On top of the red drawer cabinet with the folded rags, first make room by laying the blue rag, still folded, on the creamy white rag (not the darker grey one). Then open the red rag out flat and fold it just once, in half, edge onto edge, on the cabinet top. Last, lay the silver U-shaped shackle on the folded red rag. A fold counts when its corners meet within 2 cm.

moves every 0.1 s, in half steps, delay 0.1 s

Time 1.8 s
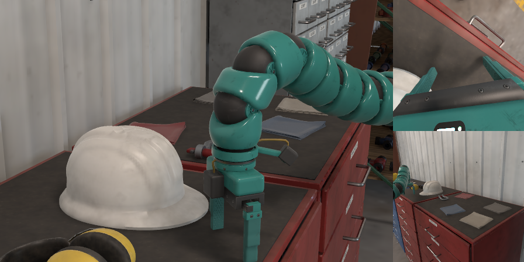C517 R517609469500600500537500407110e557552506

R504498498
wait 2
R503490500
R503476500e497480500
R501462498e499462502
R503450497e499450502
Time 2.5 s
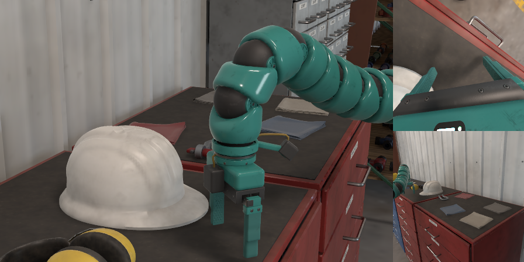C517 R516605469500600500537500407110e556548506

R504440498e497446500
R504442498e497448500
R503450500e497452500
R503454500e499454502
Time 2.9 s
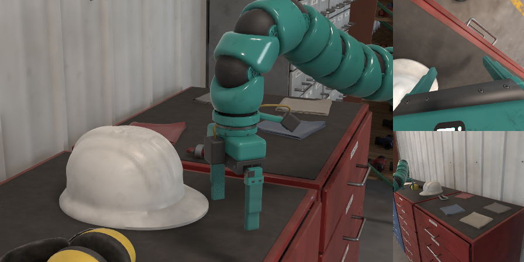C517 R517594469500600500537500407110e556537505

R503452500e499452502
R504452498e499452502
R504458498e499456502
R501472498
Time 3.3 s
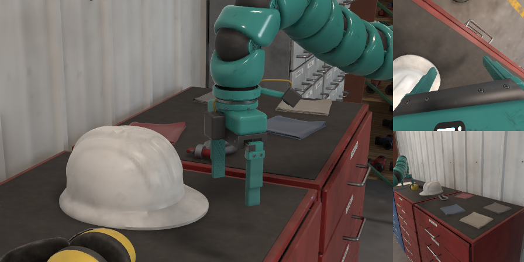C517 R517584469500600500537500407110e557527506

Re499486502
R504496498
hold
hold
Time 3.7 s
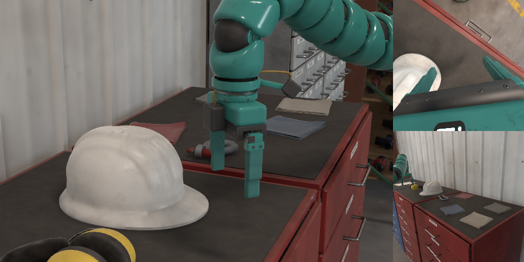C517 R517583469500600500537500407110e557525505

hold
hold
hold
R484486510498504506500
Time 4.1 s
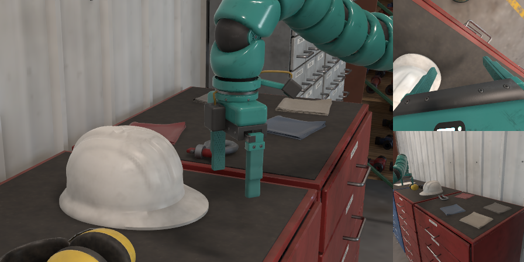C517 R516583469500600500537500407110e557525506

R464474522497510513500
R441460538494516521500
R428454547493522525500
R424454562491528524500
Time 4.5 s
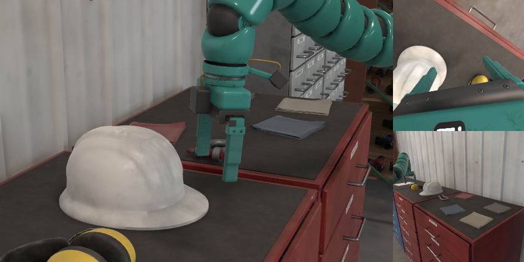C517 R505576476487599497527500404110e556522511

R429460571492532522494
R444472586493536515500
R458482600494540511489
R473492607493540505500
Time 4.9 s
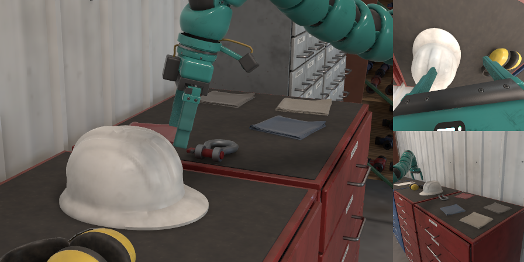C517 R491570497475597497498496400100e554520523

R485498611495542503486
R492500612494542501500
R498500611494542501495
R502502609494542501500
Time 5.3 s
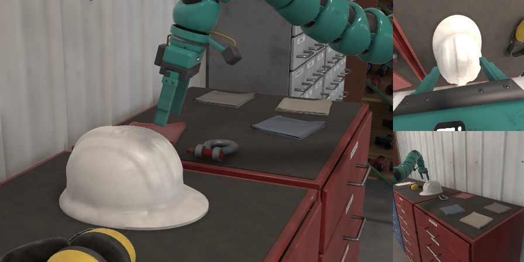C517 R489570518474597500472492404090e555523536

R506502610494542501496
R510500611494542501500
R513500611494544501495
R518500612494544501500
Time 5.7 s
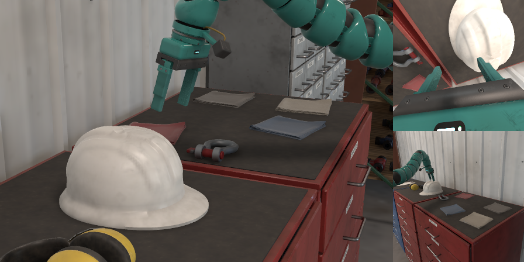C517 R491571544474597504441487420081e558526549

R522502610494542501495
R527502609494542501500
R533502609494542501496
R538504605496542499500
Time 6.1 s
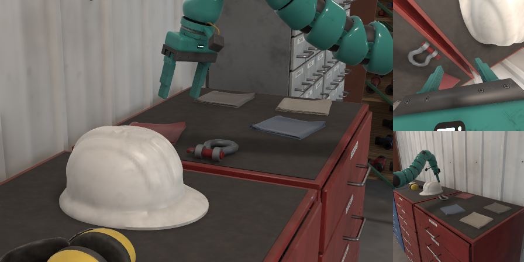C517 R496572567476597507420484443072e562530561

R541510602496540499496
R544514602494540498500
R545518600493540497497e534486569
R548520600493542497500
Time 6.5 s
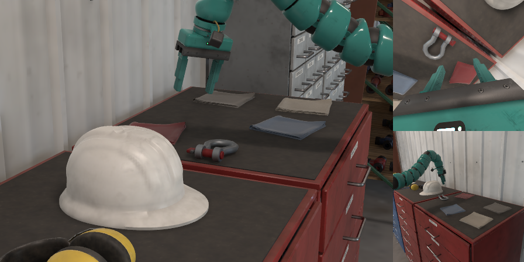C517 R503575586479597509408484466065e568530574

R552520601494542495500
R554524595494540495500
R558528591492538494495
R563530587492538494500
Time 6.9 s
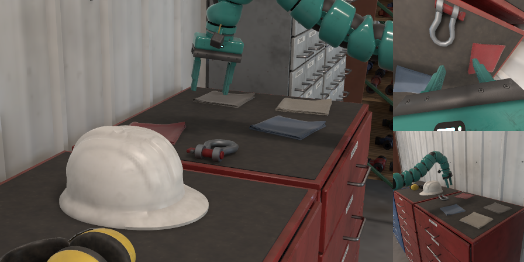C517 R513581607486599509401486495060e573533586

R568530588492540494497
R569530584492540494500
R571528583492540494497e546474561
R574528580492538494500
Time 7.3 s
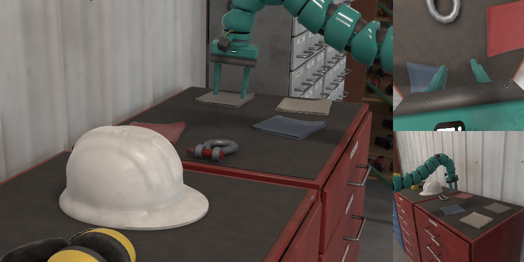C517 R527588625493600506403491524054e581534598

R581526578495540493500
R577528573494540495500
R580528570494538495496e538506549
R568524555494530495500e536484542
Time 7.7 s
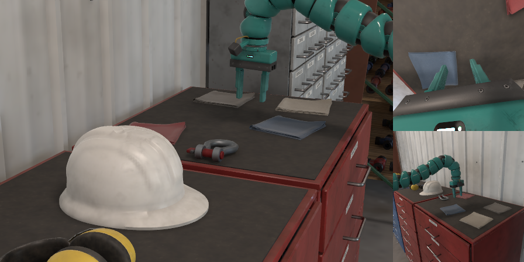C517 R543594641498600502414498550050e589535608

R553516540495524496500
R531504520e510472516
Re503482505
hold
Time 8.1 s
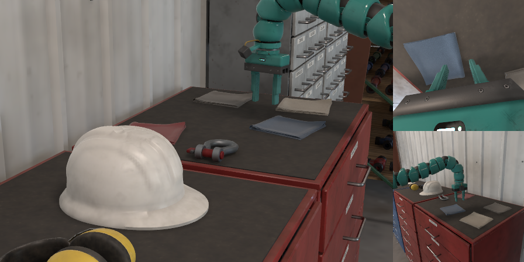C517 R550597647500600499420500559050e593531612

R501496496
hold
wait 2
R504496495
hold
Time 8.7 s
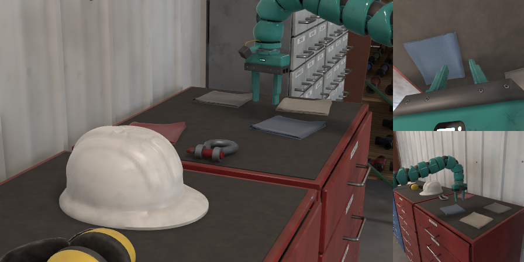C517 R550597646500600500419500559050e593531612

R505496497
R504496498
hold
hold
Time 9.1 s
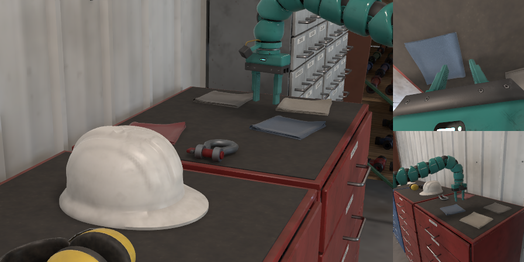C517 R550596646500600500419500559050e594531612

R506522502500502500500
R511544506503504500500
R512556504
R510552503500504500500
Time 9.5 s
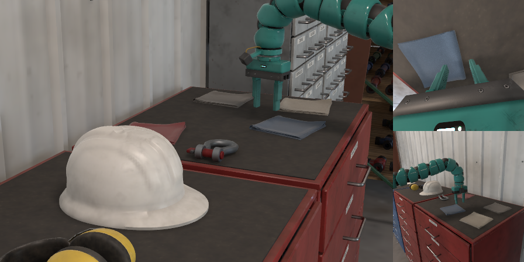C517 R551604647500600500421500561050e594534612

R506544499
R504534498
R503518497
R503506497
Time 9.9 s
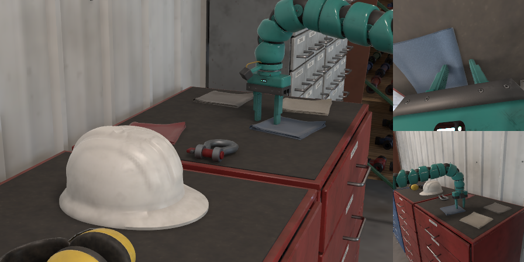C517 R552611648501600500421501562050e594538613

Re500524503
hold
hold
hold
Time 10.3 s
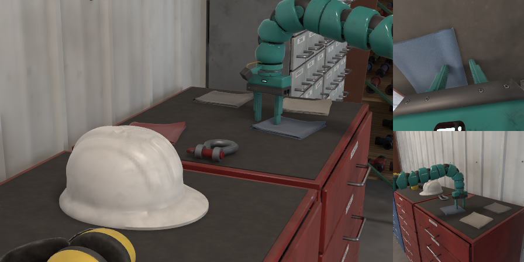C517 R552611648500600500421500562050e594540613

R501500498
R501496498502500501496
hold
hold
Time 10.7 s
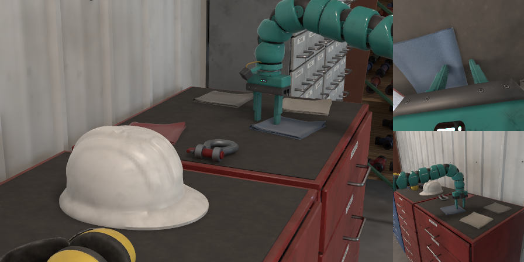C517 R551611648500600500421500562050e594540613

hold
R503498497500500500496
hold
R503498497500500500496
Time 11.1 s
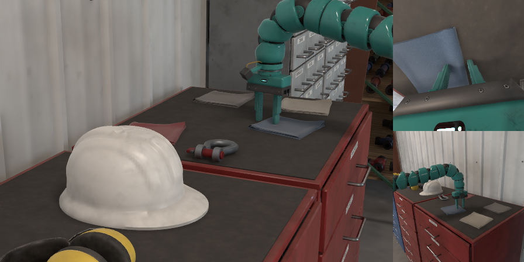C517 R551611648500600500421500562038e595540613

R503498497
R503498497500500500496
hold
R501498498502500501496
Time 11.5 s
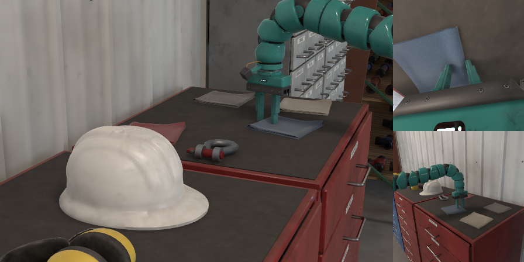C517 R551610648500600500421500562034e594540613

hold
R504498498500500500496
hold
R503498497500500500496
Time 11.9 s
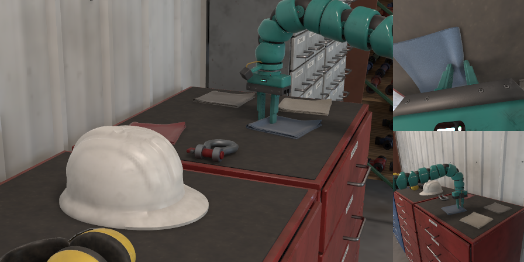C517 R551610648500600500421500562026e595540613

hold
R503498497500500500496
hold
R501500498500500500496
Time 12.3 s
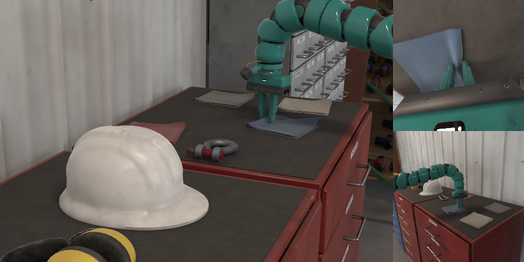C517 R551610648500600500421500562015e595540612

hold
R503498497500500500496
hold
R504498498502500501497
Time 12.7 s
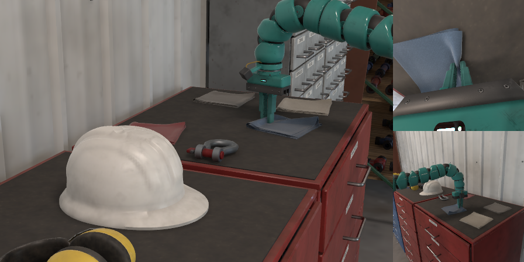C517 R551610648500600500421500562011e594540613

hold
hold
hold
R505474494500500500497
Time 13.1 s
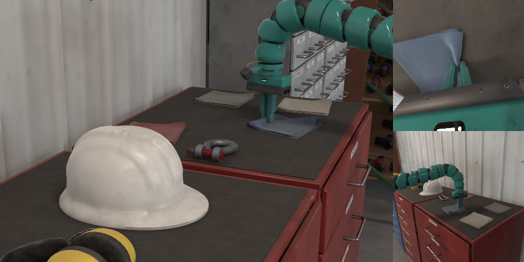C517 R551610648500600501421500562009e595540612

R509448492500500500506
R515416494502498501506
R517396501503496503500
R519390518506490505500
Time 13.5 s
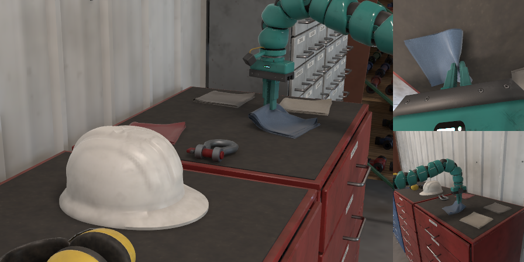C517 R554595647499600503421498561009e598534612

R517394537509486508500
R518402551515482510500
R529410559519480508500
R555428560516480505500e545460521
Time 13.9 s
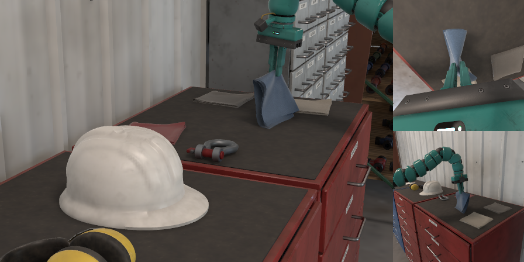C517 R558575657492599512414487550009e603524614

R578450556512484502500e561474523
R598474548508486499500
R607490543505490497500
R608496541504490495500
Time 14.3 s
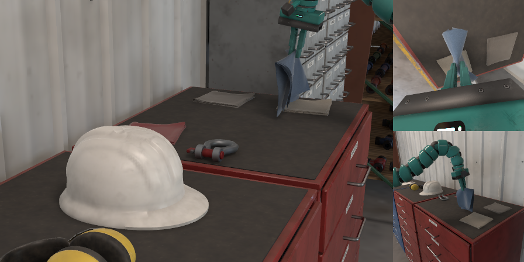C517 R579568669491598518409484539009e618523619

R608500541502490494500
R609500537501490493500
R606500537501492493500e567490518
R595508538499492494500
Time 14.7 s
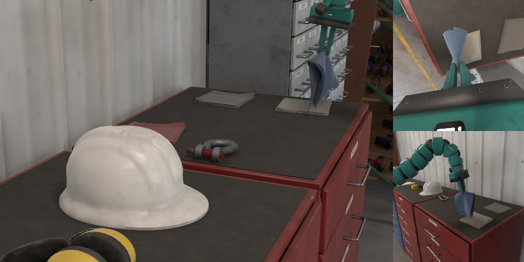C517 R599568677494598518406488533009e633523623

R572520538498492496500
R522538530
R472550521498498499500e462518518
R441554516503500500500e442526512
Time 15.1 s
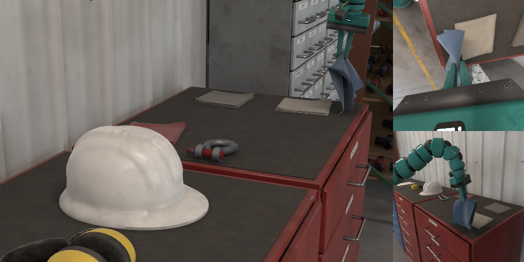C517 R604578685495599515405490530009e635524627

R431550516509500502500e446530503
R432546514513500506500
R431546516517500508500e453566498
R433548516517500508500
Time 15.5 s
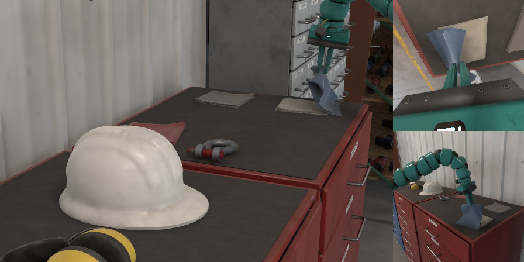C517 R592586688492597522405486529009e626533627

R433554516514500509500
R439548515514500509500
R444548512514500509500
R454544509512500507500
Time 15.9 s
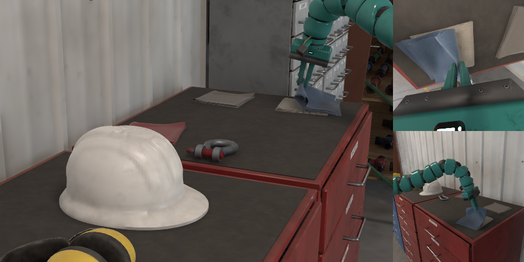C517 R579597692487594530406478527008e619542626

R464540507509500505500
R468536505506500505500
R471532505506500505500
R482518501
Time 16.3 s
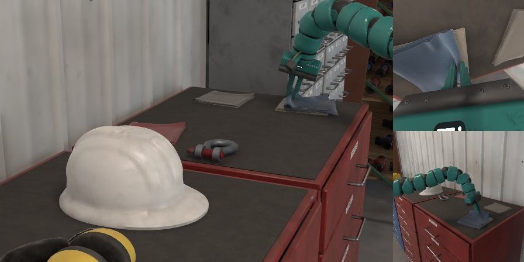C517 R573606694484592535407474526008e615548625

hold
R500498497502500501500
R500498497
hold
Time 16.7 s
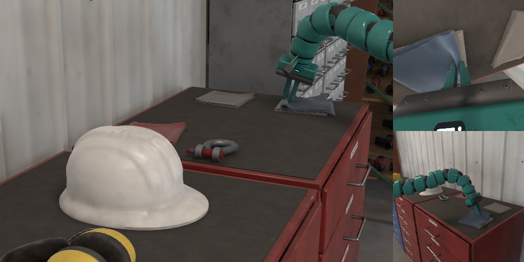C517 R572607694484592536407473525008e615549625

hold
hold
R499498494
hold
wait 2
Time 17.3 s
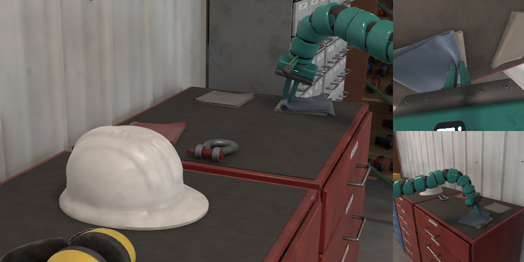C517 R572607694484592536407473525008e614549625

R500500497500500500532
hold
Re496488505
R503498497
hold
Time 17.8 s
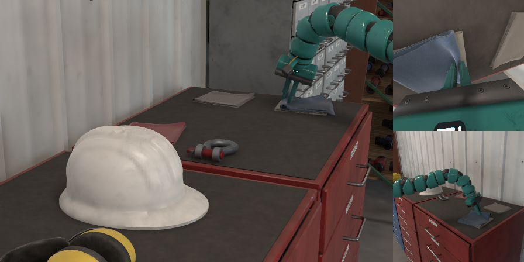C517 R571607694483592536407473525023e614548625

hold
hold
hold
R501486496
R503464497
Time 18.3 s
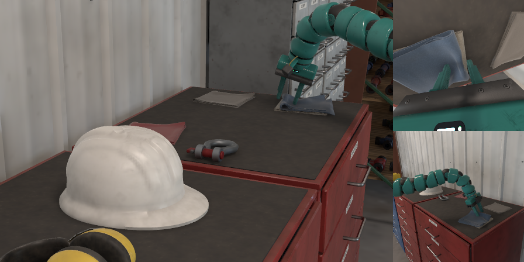C517 R571606694484592536407474526040e614548625

R486448491501492498500
R459444480503478497500
R432458466505466497500
R420480459505458497500
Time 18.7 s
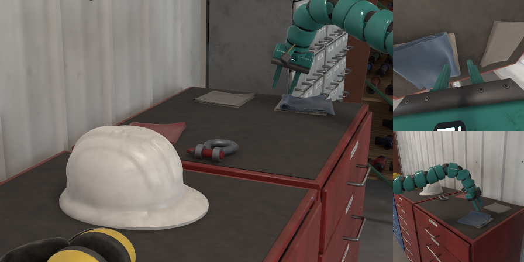C517 R564596691480591535404475512040e611541623

R412500452507452495500
R412504450507450495500
R413504445508450496500
R413502445508452496500
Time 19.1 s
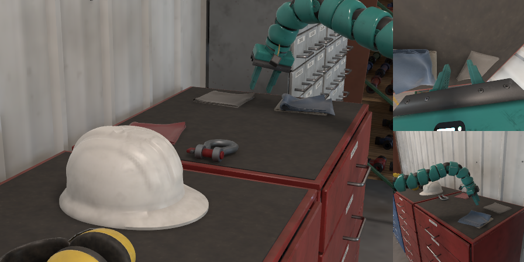C517 R543597680470591530406479472040e602541620

R416502442510452498500
R417502441510452498500
R419502437510452498503
R421502436510452498500
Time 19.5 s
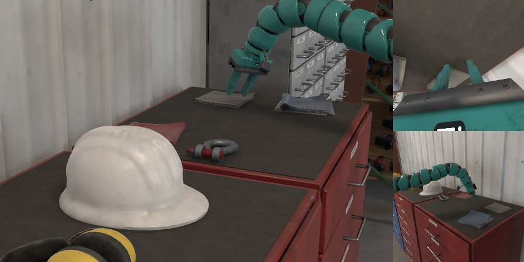C517 R527597669464590526419483444040e592542615

R422500432511452499500
R423500430513452500500
R425502427513452500500
R427502425513452500500
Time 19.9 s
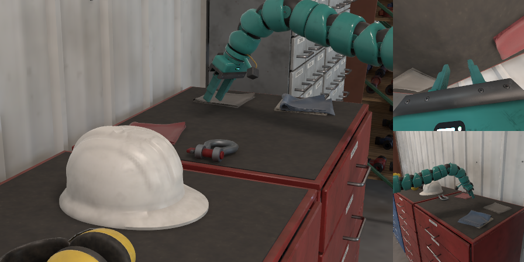C517 R510598655457588519443490419043e584544609

R429500425513454500500
R434500426512454502500
R446500433512460502500
R460498447509470502500
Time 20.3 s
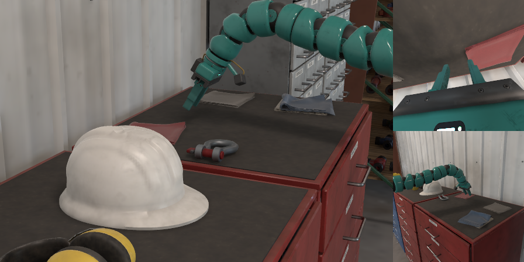C517 R496599641452587512472497404043e575545603

R476498466506482502500
hold
R502498494
R504496498
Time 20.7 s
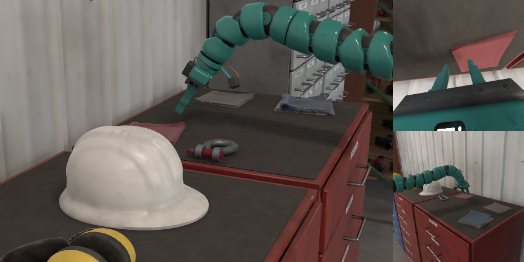C517 R493599636450586510480500402043e573546601

hold
R507498501
R520498516500504500500
R535498539498510499500e515492523
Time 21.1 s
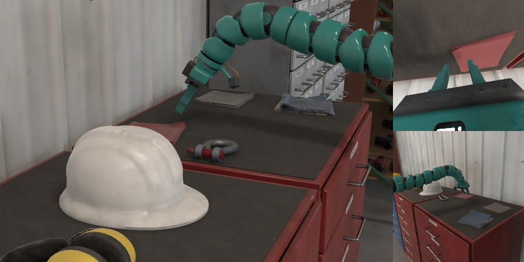C517 R494599638450586511479500402043e574546602

R557498564498516499500e531492535
R574498578498520499497e538496539
R583500582500520497500e544502541
R584500581500522497500e543502540
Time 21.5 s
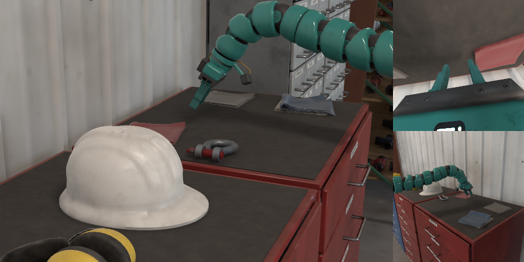C517 R509600655454587517464499407040e582546609

R586500578500522497500e544506538
R588496576500522497500e542506537
R591502571498522499500e546506535
R593504570498522499497
